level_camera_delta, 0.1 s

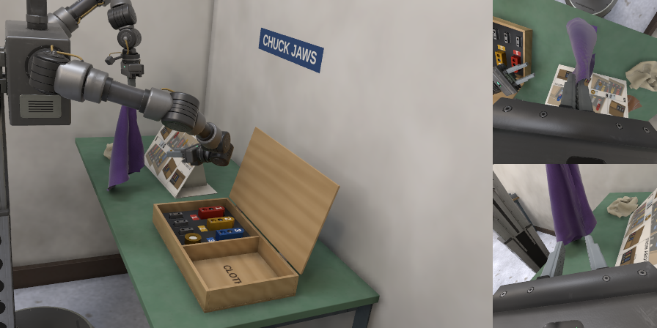R -194 654 1763, -85 25 45, 47 0 88, 35. L -375 479 1860, 9 99 -6, -47 10 87, 2. Base. Camera 880, 4 35 93, 99 -12 0

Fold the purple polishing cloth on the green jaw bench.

R503500502499499500500 L498503501500500500499 B500500500
